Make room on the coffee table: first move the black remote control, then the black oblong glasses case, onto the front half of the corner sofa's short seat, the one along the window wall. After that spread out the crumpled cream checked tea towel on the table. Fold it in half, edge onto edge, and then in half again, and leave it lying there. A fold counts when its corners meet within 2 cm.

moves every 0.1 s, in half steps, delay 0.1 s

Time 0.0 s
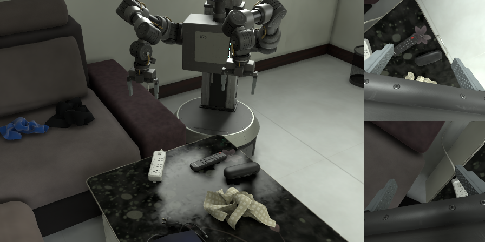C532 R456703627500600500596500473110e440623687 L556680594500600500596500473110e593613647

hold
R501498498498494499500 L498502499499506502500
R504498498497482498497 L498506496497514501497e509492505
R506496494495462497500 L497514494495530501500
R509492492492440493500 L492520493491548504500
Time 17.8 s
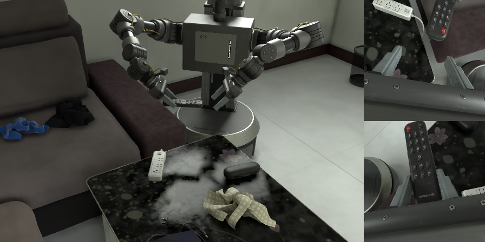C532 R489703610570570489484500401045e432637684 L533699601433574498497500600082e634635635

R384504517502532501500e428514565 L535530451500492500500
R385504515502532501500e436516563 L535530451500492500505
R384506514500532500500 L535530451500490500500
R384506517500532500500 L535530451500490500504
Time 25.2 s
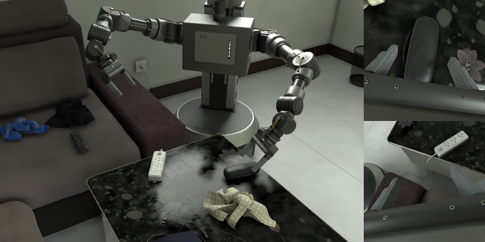C532 R446690615565571472460501408094e413639703 L564743554436574479469499595096e633668626

R613498484498468499500 L498524499
R612498486498468499500 L500526500
R607500485500468500500 L500528500
R606500485500470500500 L498524499
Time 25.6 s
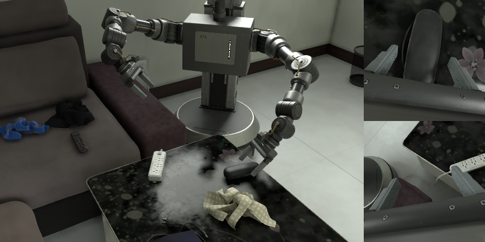C532 R469689612569571487482500402097e423637691 L564748554436574479469500595096e632672626

R596500486501472498500 L498524499
R575500490501478498500 L498516499
R545500494500486500500 L499510502
R522498499 L499504502
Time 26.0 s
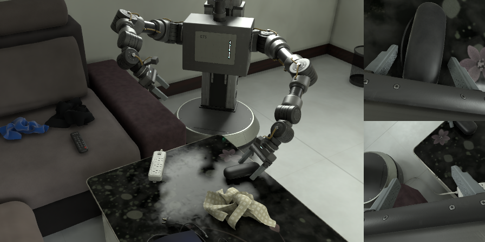C532 R485690609571571499498501400097e434637682 L563752554436574479469500595096e631675625

hold
L500500500
hold
R500500500
L500500500500500500460
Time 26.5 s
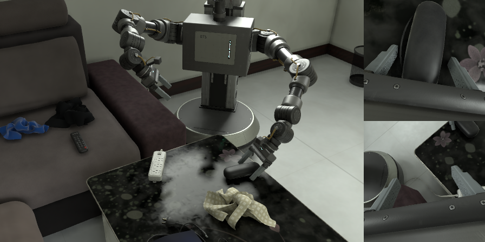C532 R486689609571571499498501400097e435637682 L563752554436574479469500595096e631675625

L500500500500500500460
L500500500500500500460
L500500500500500500463
hold
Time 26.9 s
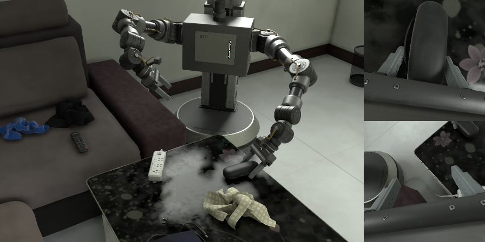C532 R486690609571571499498501400097e435637682 L563752554436574479469500595069e631675625

hold
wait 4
L500484500
L500464500
L495432504
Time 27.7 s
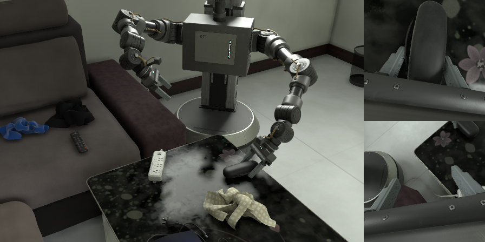C532 R486690609571571499498501400097e435637682 L563749554436574479469500595068e631673625

R503500499 L489410512500502500500
R510504499 L470410536500506500500
R517508498 L453424558500512500500
R522510499 L436438576500514500500
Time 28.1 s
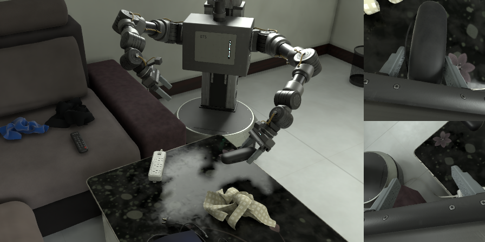C532 R487690609571571499498501400097e435637682 L558732560435574481472500596068e635661627

R522510499 L430448582502516501500
R522512499 L430454586502516501500
R524512498 L431456585500516500500
R524512498 L428454585500516500500e483458506
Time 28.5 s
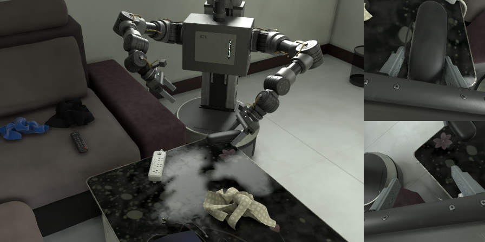C532 R492693609571571499498501400097e436639680 L544722577434574488482500598068e635653629

R522510499 L428456585500516500500
R522510499 L428456585502516501500
R523510497 L431456585502516501500
R523510497 L433456581500514500500
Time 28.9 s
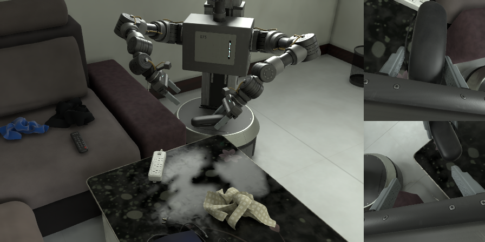C532 R497695608571571499498501400097e437640679 L529714595433574496493500600068e629645629

R520510498 L437460577500514500500
R516508500 L450468559500510500500
R510504499 L469478538502508501500
R504502500 L487490518
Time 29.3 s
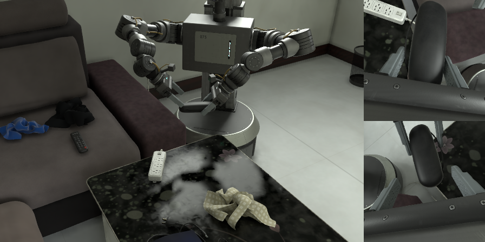C532 R500697608571571499498501400097e438642678 L519707607433574501501500600068e623641630

hold
hold
R500498500
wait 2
R504504500
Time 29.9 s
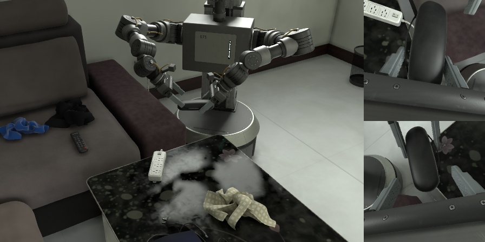C532 R500697608571571499498501400097e438642678 L518707608433574502501499600068e623641630

R512512500
R522522499
R530530496
R534536497
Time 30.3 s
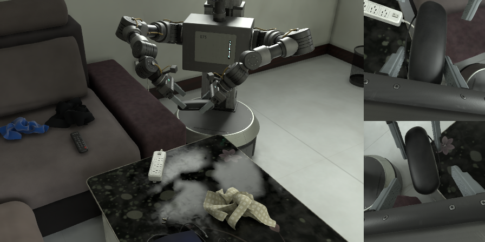C532 R503700608571571499498501400097e439644676 L518707608433574502501499600068e623641630

R534536497
R526526499
R517516498
R507506500
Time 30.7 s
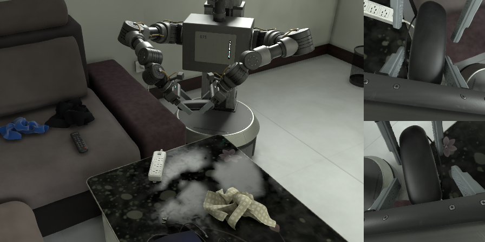C532 R509706607571571499498501400097e441648674 L518707608433574502501499600068e623641630

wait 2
R499500502500500500460
R500500500500500500460
R500500500500500500460
hold
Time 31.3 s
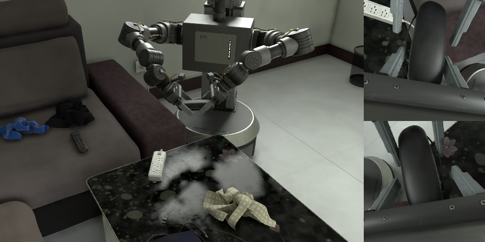C532 R510707607571571499498501400089e441648673 L518707608433574502501499600068e623641630

R501500503500500500464
R500498500
hold
hold
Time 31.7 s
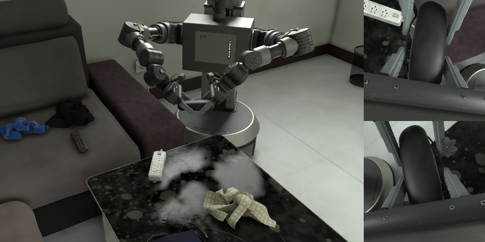C532 R510707607571571499498501400066e441648673 L518707607433574501501499600067e623641630

L499500502
hold
hold
L499500502500500500525
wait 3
